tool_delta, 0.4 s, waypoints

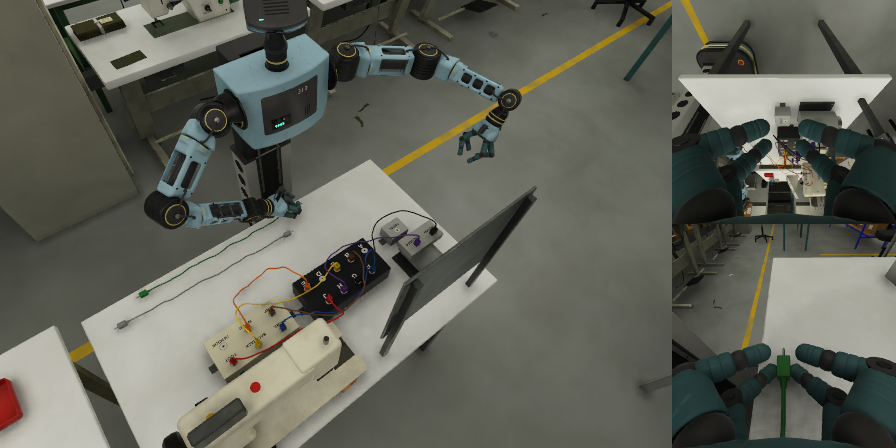R -75 1269 937, 68 50 53, 61 0 -79, 20, tips 19 -19 109, 19 18 108, -19 13 129, -19 -14 130. L 519 1052 1007, -39 87 -31, 61 -1 -79, 24, tips 19 20 109, 19 -20 109, -19 -21 131, -19 21 131. Base. Camera 1306, 5 83 56, 100 -6 0

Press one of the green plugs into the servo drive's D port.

R539532462503494491501t500500500i500500501m500485493r500516493 L500500500500500500499i500500500m500500499r500500500 B500500500
